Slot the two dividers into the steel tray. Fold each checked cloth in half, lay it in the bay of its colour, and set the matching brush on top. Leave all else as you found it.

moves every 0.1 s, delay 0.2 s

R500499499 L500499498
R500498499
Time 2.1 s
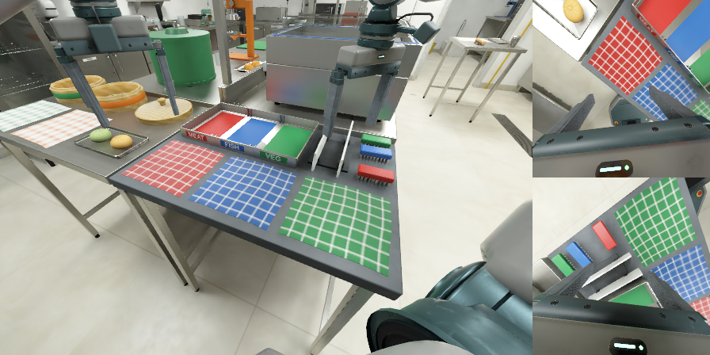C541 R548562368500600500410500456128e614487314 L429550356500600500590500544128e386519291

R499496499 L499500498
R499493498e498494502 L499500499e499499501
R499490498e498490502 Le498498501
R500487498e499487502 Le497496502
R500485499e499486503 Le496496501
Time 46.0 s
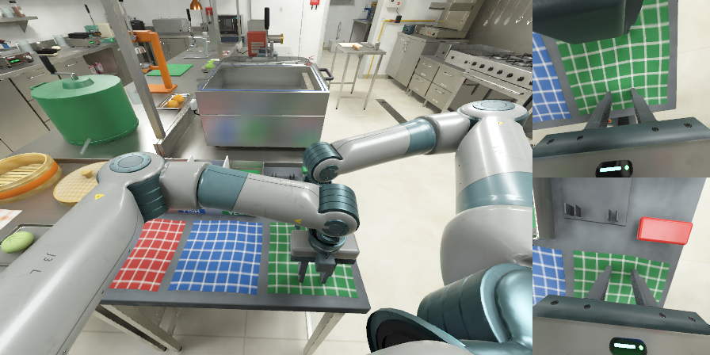C541 R527634341500600500600500496045e609551349 L526634307500600500600500496038e442562314

hold
R500502499500500500495 L499502499500500500493
hold
hold
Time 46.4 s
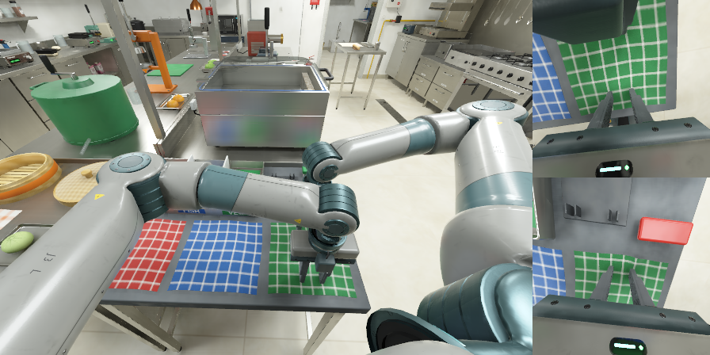C541 R527634341500600500600500496037e609551349 L526634307500600500600500496033e442562314

hold
R500502499500500500491 L500502499500500500493
hold
hold
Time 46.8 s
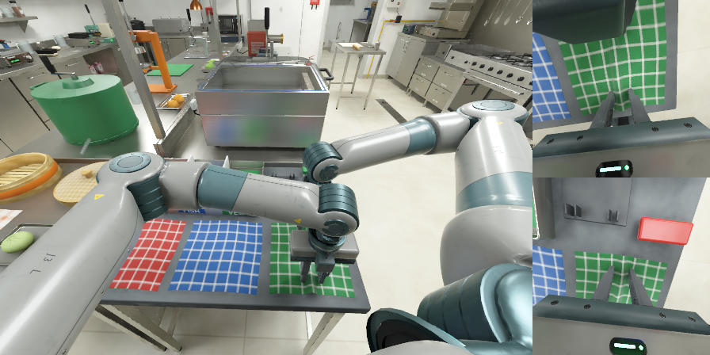C541 R527634341500600500600500496025e609551349 L526634307500600500600500496027e442562314

hold
R500502499500500500494 L499502499501500500492
hold
hold
hold
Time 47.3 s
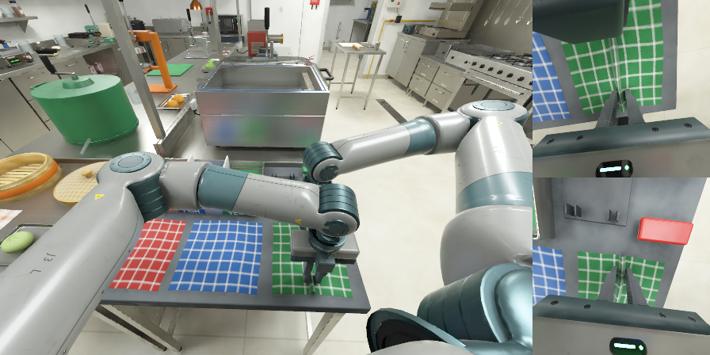C541 R527634341500600500600500497021e609551349 L526634307500600500600500496020e442562314

R500502499500500500492 L499502498500500500493
hold
R500502499500500500495 L499502499500500500495
hold
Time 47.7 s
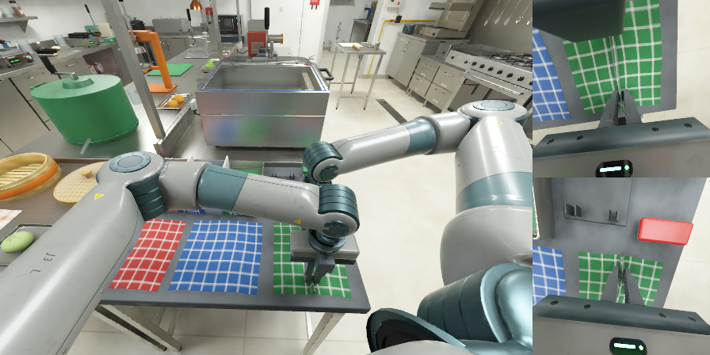C541 R527634341500600500600500497014e609551349 L526634307500600501600500496014e442562314

R499502499500501500497 L499502499500500500497
hold
hold
hold
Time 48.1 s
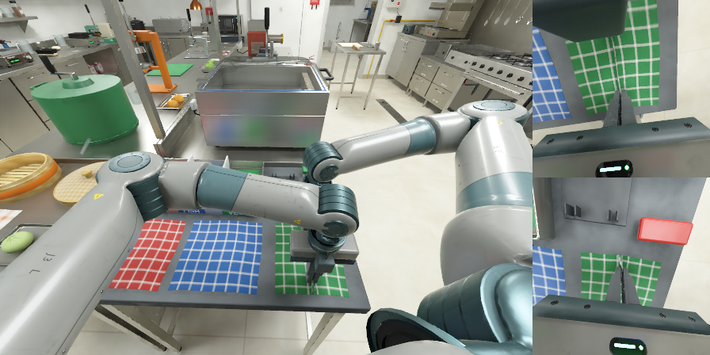C541 R527634341500600500600500496004e609551349 L526634307500600501600500496003e442562314

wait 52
R500500498 L500500499
R500497498 L500497499
R500492498500500500495 L500492499
R500485498 L500486498
R500480499 L500480498
R499477499 L499476498
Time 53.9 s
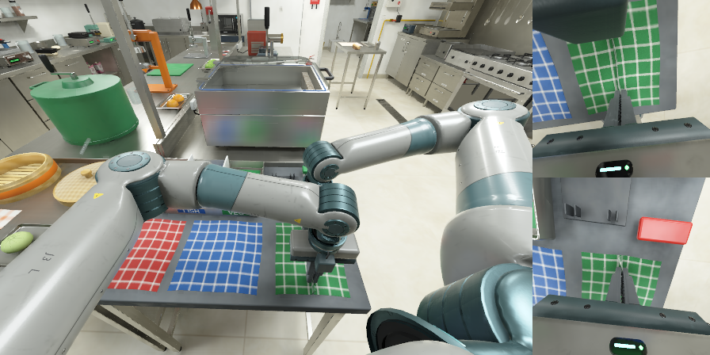C541 R527633340500600500600500496002e609551349 L526633307500600501600500496003e442561314

R499475499 L499474498
R499472498e502485498 L499472498
R500471498 L499471498
R500469498 L500470498
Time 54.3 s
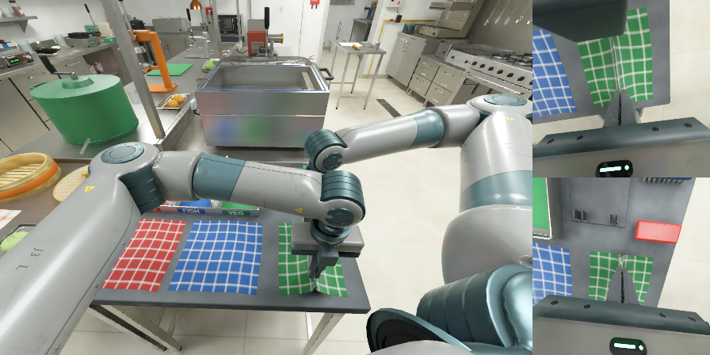C541 R527626340500600500600500496002e610547348 L526626307500600501600500496003e441556314

R500469498 L499471499
R500470499 L499471499
R500472499 L499472500
R499474499 L500474499
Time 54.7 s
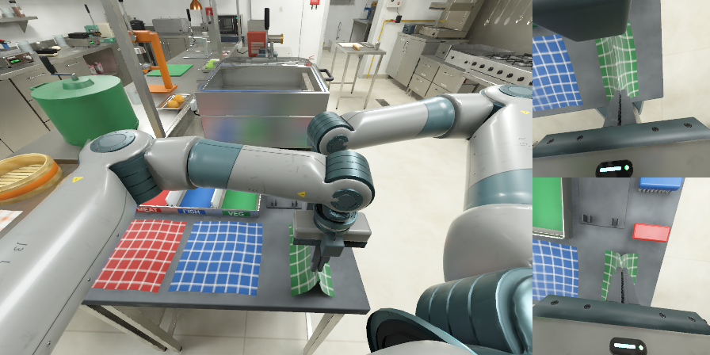C541 R527616340500600500600500496002e611543347 L526616307500600501600500496003e441551314

R499477499 L500477499
R499480499 L500481498
R499486498 L499486498
R499491499 L500491498
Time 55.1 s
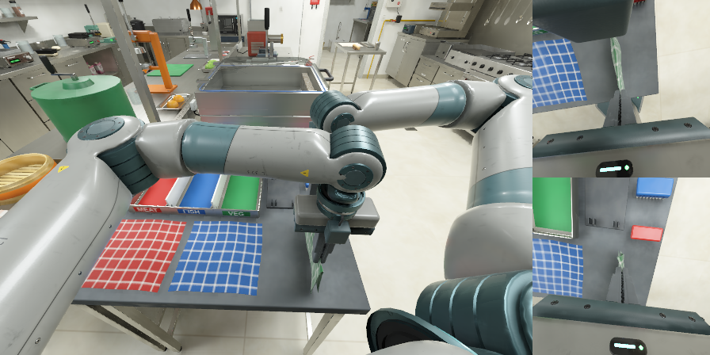C541 R527607340500600500600500496002e611539346 L526607307500600501600500496003e441545314

R499495499 L500495499
hold
hold
hold
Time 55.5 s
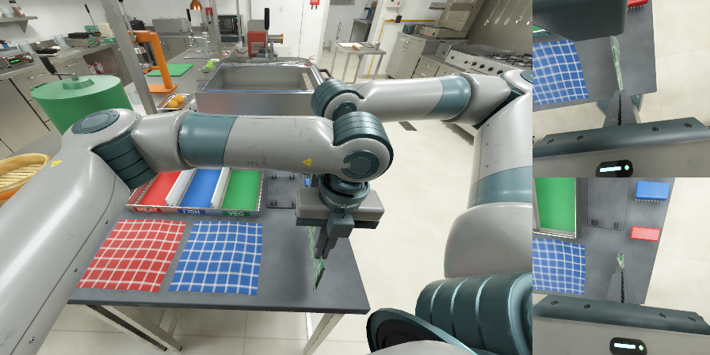C541 R527603340500600500600500496002e611537346 L526603307500600501600500496003e442543314

hold
hold
hold
hold
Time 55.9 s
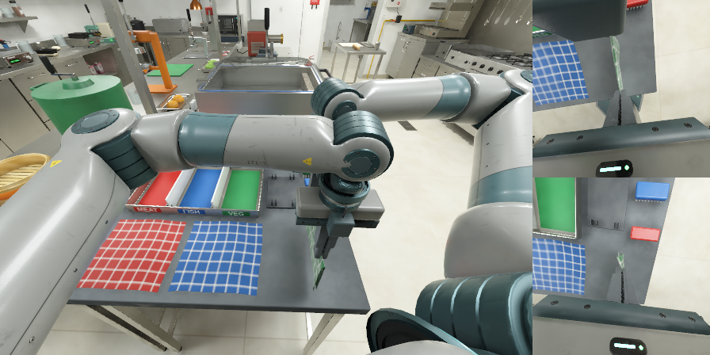C541 R527603340500600500600500496002e611537346 L526603307500600501600500496003e442543314

hold
R498499500 L498499500
R496498503 L496498502
R493496507e495496503 L493496506
R490495510e492494504 L490495510
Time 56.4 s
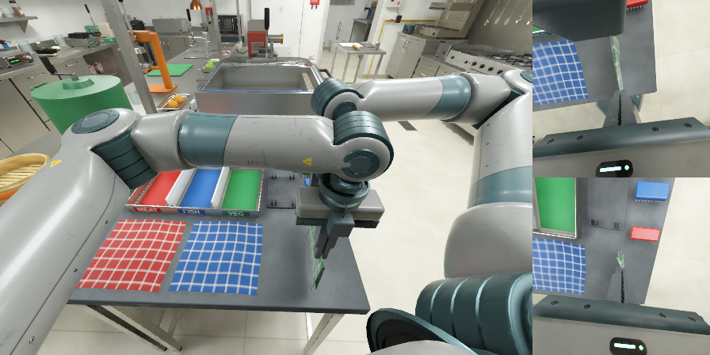C541 R527603340500600500600500496002e611537346 L526603307500600501600500496003e441543314

R487493514 L487494515
R483492517 L485493518
R481491521 L482491522e483492498
R479491524 L480490525e481481496
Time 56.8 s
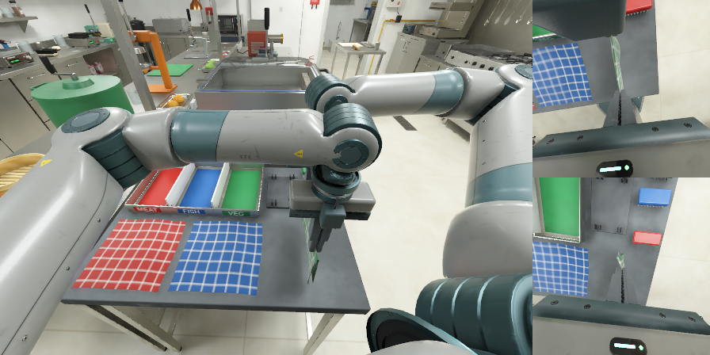C541 R524601344500600499600500496002e608535348 L523601311500600501600500496003e438542314

R477491527 L478490528e480481496
R476490530 L476490531e480488497
R475492533 L474491533
R474494536 L472493536
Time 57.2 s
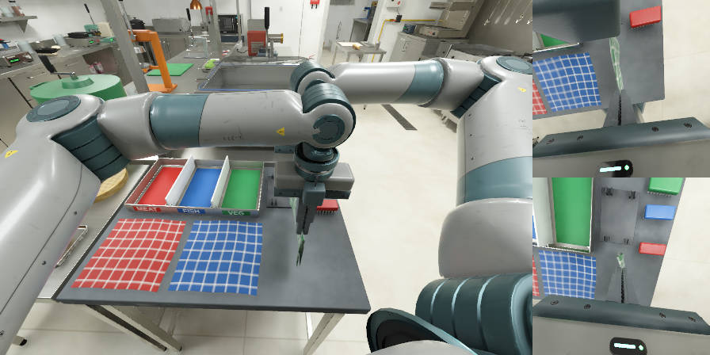C541 R516598353500600499600500496002e601533351 L516598320500600501600500496003e431537312

R472495537 L471495537
R470495538 L470496537
R469496539 L468498538
R468499539e464499512 L467499539
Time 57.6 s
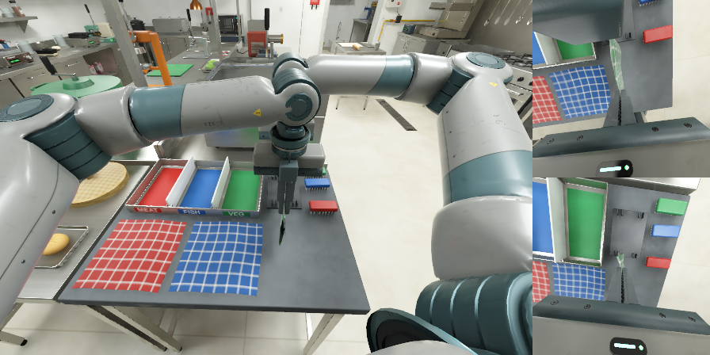C541 R507597366500600499600500496002e591532356 L506596333500600500600500496003e424537311

R468500540e462499511 L468500540
R469500541e461500510 L469499541
R470500541e460502510 L470499540
R470500540 L469499539
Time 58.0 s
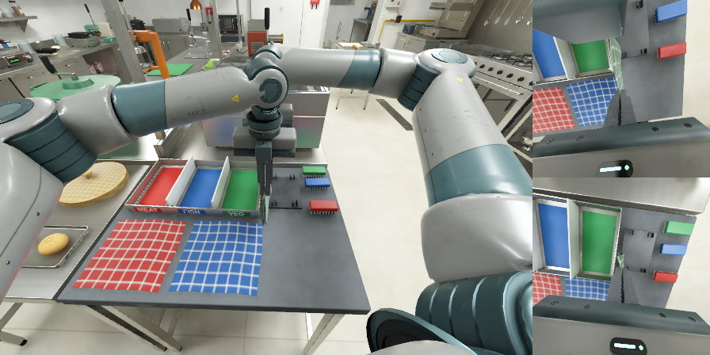C541 R496596380500600498600500496002e578531360 L495596347501600500600499496003e418538310

R469500538 L469500537
R468502535 L468502534
R466505529 L467505528
R465510522 L466509520
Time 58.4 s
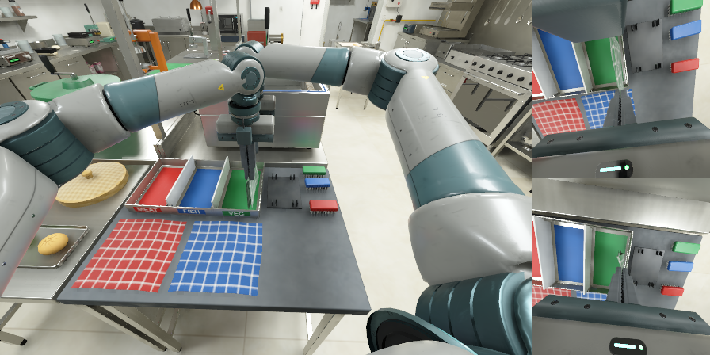C541 R485596395500600498600500496002e563532363 L483596362500600500600500496003e416539309

R466513514e459508502 L467514512
R468515507 L468517507
R473515503 L471517503
R477516501 L475516500
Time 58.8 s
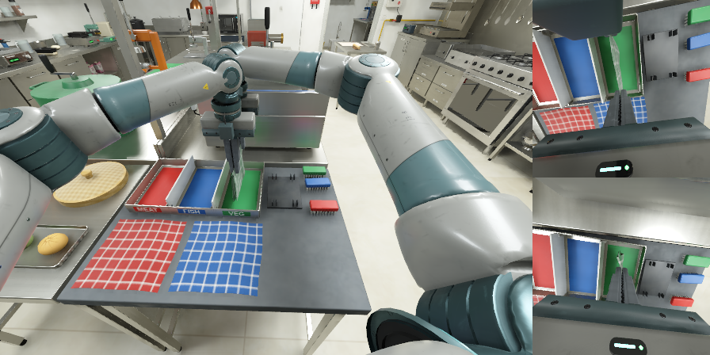C541 R472600404500600499600500496002e548534364 L472599370500600500600500496003e413541309

R483515500 L482516498
R487515499 L487515498
R492511499 L492511499
R495507499 L496507498
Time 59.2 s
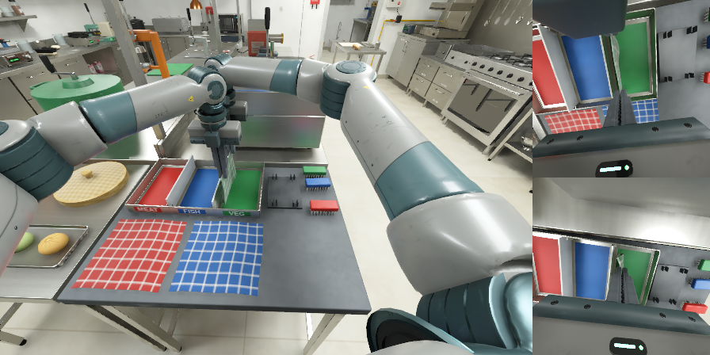C541 R464606405500600499600500496002e539538364 L463606371500600501600500496003e406545307

L498503498
hold
hold
hold
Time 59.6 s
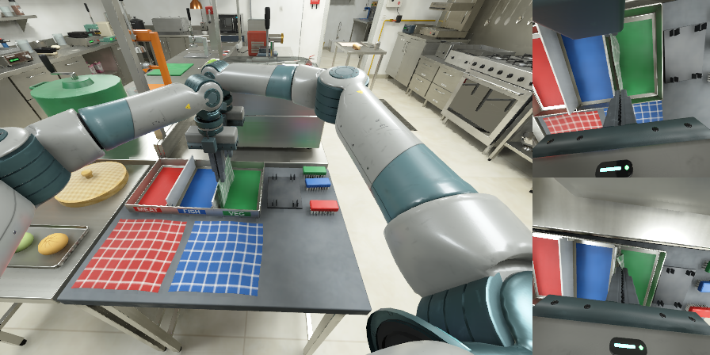C541 R462609405500600499600500496002e537540364 L461609371500600501600500496003e404547306

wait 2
R500499498
R500500498501500501500 L500500498500500501500
R500502498501500504500 L500502498500500504500
R501504498501500506500 L501504498500500506500
R504506498500500507500 L504506498500500507500
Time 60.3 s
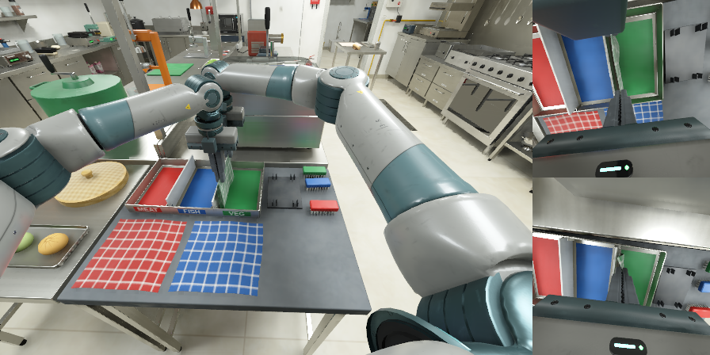C541 R462609405500600500600500496002e538540365 L460609371500600501600500496003e405547306

R508507499500500507500 L508507498501500506500
R510507498500500507500 L510508498501500506500
R512509498501500506500 L511508498501500506500
R512510497501500506500e523509501 L513510497500500507500
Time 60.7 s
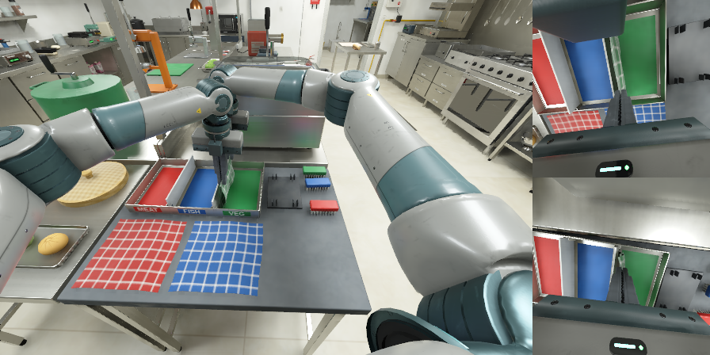C541 R463612405492600500600508496002e544542366 L462612371492600501600508496003e409547308

R514512497501500507500e525510501 L514512498500500507500
R515513497500500507500e528511499 L516514498500500507500
R516514498500500507500 L516515498501500507500
R517515497500500507500 L516515498501500507500
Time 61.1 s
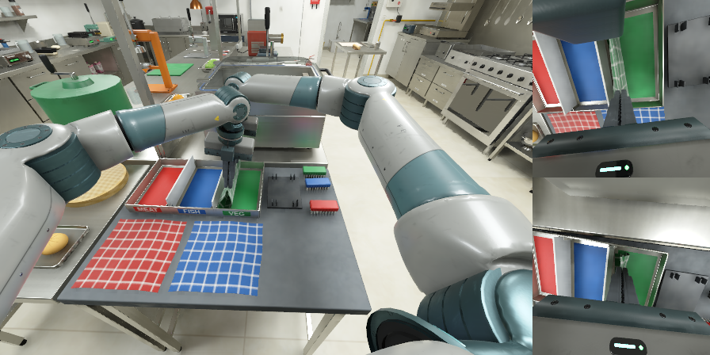C541 R467616404484599501599516496002e555545366 L466616371484599501599516496003e416547310

R516515497500500507500 L515515497501500506500
R516515497500500507500 L516515497501500506500
R515515497500500507500 L515515497501500506500
R514514498500500507500 L514514497501500507500
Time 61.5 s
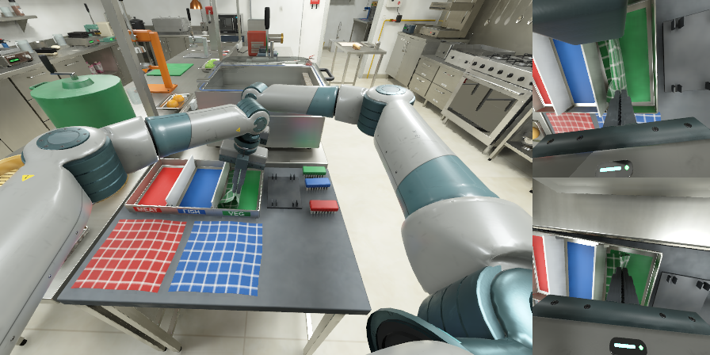C541 R473621404476597501597524496002e566550365 L472622371476597501597524496003e426550312

R513513498500500506500 L512513497500500507500
R512512499501500506500 L511512498500500507500
R510511499501500507500 L509511499501500506500
R508509499501500507500 L508509499501500506500
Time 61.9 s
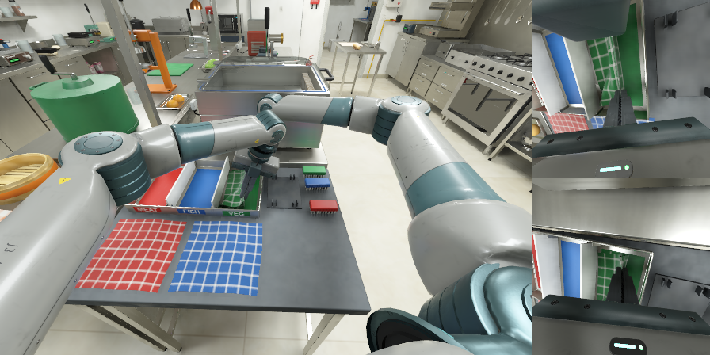C541 R479627404468595501595532496002e575555363 L477627370468595502595532497003e435552314

R506506498500500506500 L507506499501500505500
R504503498 L505503498
L503501498
hold
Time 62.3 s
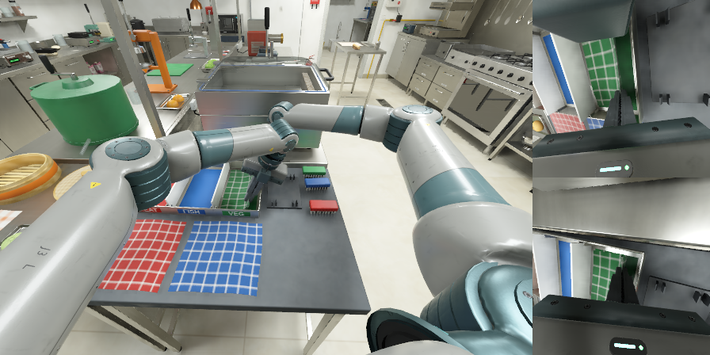C541 R482631404460592501592540496002e582559361 L480631371461592502592540497003e443555314

R499499498
hold
hold
hold
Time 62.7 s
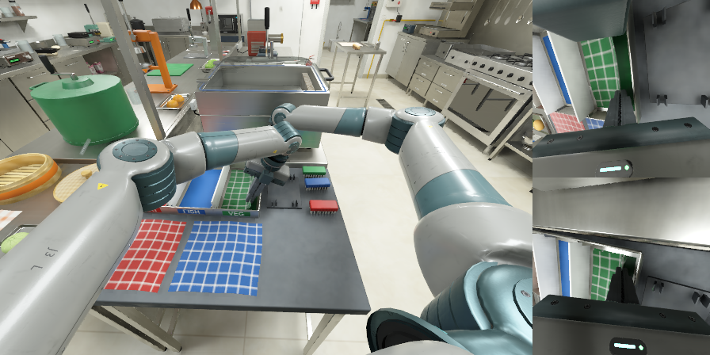C541 R482632404459591501591541496002e584560361 L481632371460591502591540497003e445555314

hold
R499499499501500500515 L499499498500500500513
R499499499501500500513
hold
hold
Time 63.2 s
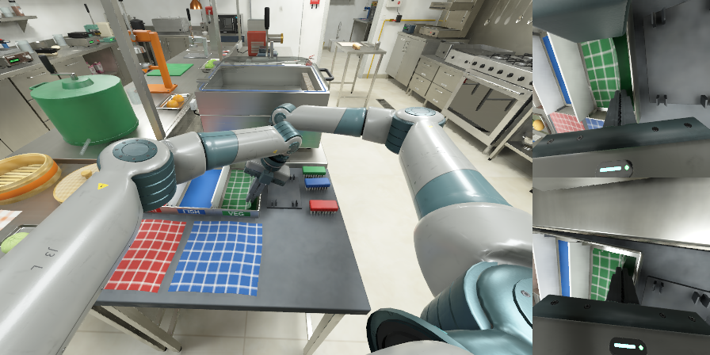C541 R482632404459591501591541496004e584560361 L481632371460591502591540497004e445555314

R500498498 L500498499
R502496498500500499500 L501497499500500499500
R503494498500500497500 L503494499500500498500
R504491498500500496500 L504492498500500496500
R505489498500500495500 L505489498500500495500
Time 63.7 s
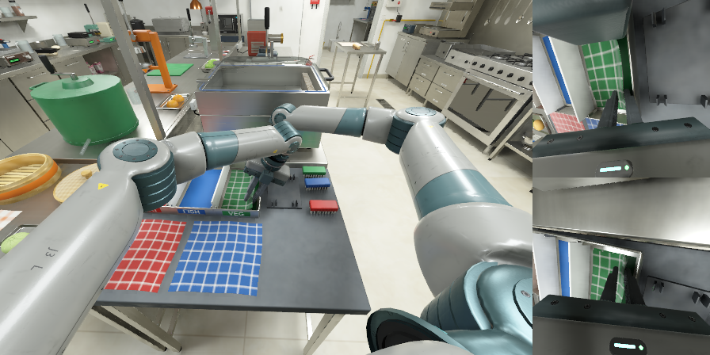C541 R483631404459591502591541496015e584559361 L482631371460592502592540497016e445555314

R506486498499500493500 L506486498500500493500
R506484498499500490500 L506483498500500491500
R505480499499500488500e479479506 L504479498499500488500
R502475499500500486500 L500475498499500486500e474495500
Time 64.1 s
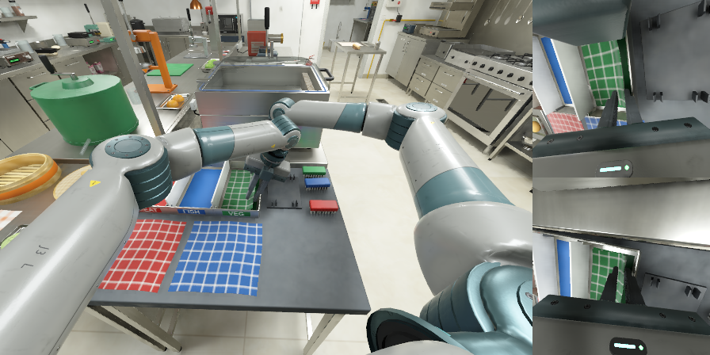C541 R484628404465594502594535496015e582557361 L484628371465594502594535497016e443553314

R496471499499500485500 L495472498499500485500
R491470499499500484500 L491471499499500485500
R488473499499500485500 L489474499499500486500
R489477499500500487500 L489478499499500487500
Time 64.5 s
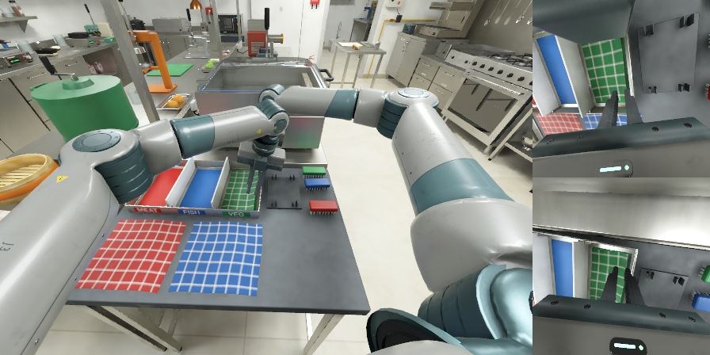C541 R485621404480598501598520496015e574549364 L484620370480598501598520497016e433551313

R491483499500500490500 L491484498499500490500
R493487499500500493500 L493488499500500493500
R496492499500500496500 L497493499500500496500
hold
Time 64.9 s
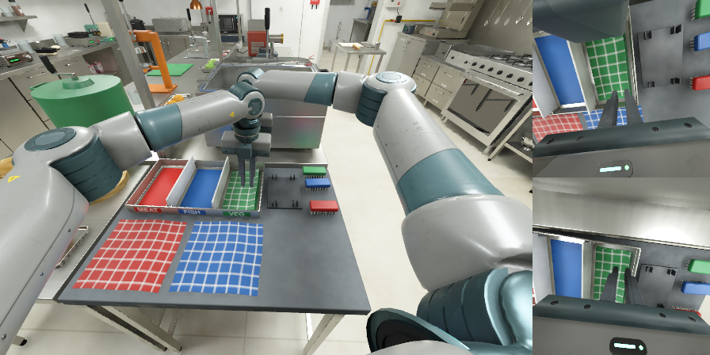C541 R482613404496600500600504496015e561542365 L481612371497600500600503497016e421549312

hold
hold
B502503500
L499499498 B508511498
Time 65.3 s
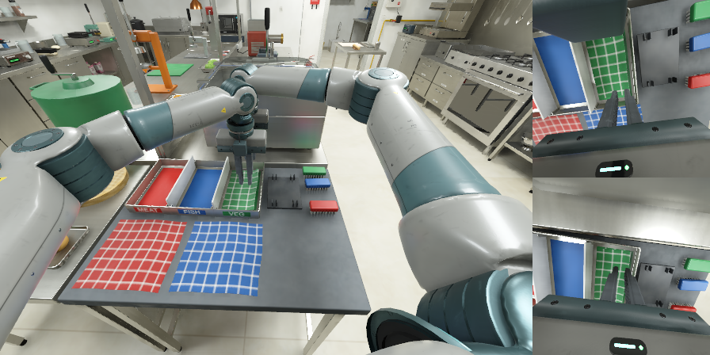C541 R481611404500600500600500496015e557541365 L480611371500600500600500497016e419549311

B516523496
B524534495
B530542494
B533547494
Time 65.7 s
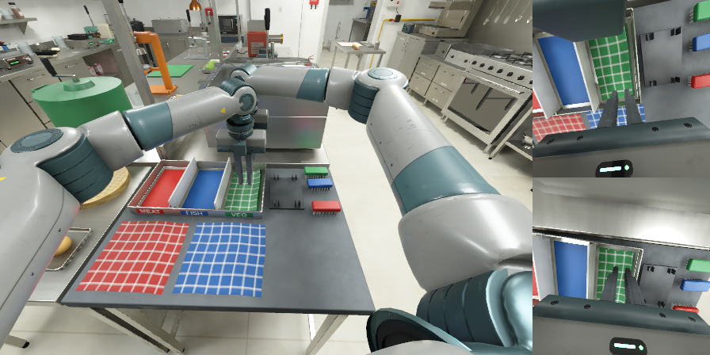C541 R480611404499600500600501496015e554541366 L479611371499600501600501497016e416549311

B534548493
B532545493
B528539494
B522531496
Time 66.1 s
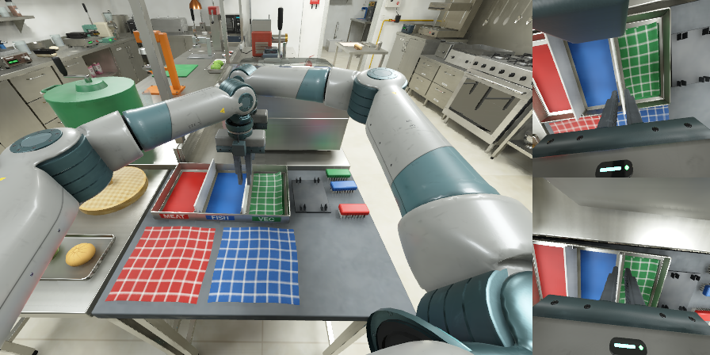C541 R481611404500600500600500496015e557541365 L480611371500600500600500497016e419549311

B515521497
B507510499
hold
hold
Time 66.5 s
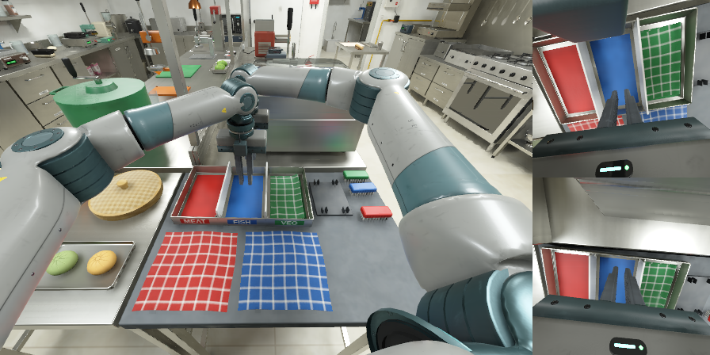C541 R482611404500600500600500496015e559540365 L481611370500600500600500497016e420549311

hold
hold
hold
hold
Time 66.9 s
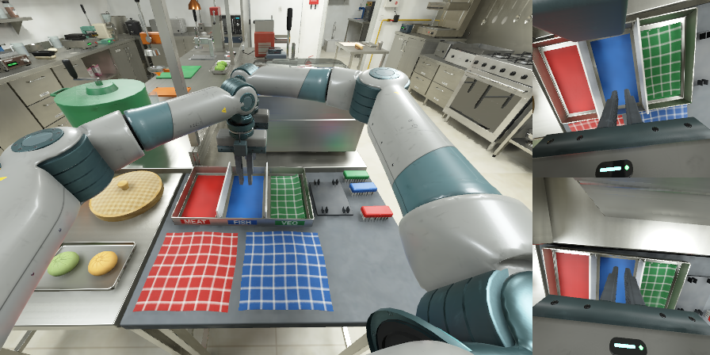C541 R481611404500600500600500496015e557541365 L480611371500600500600500497016e418549311

hold
hold
hold
hold
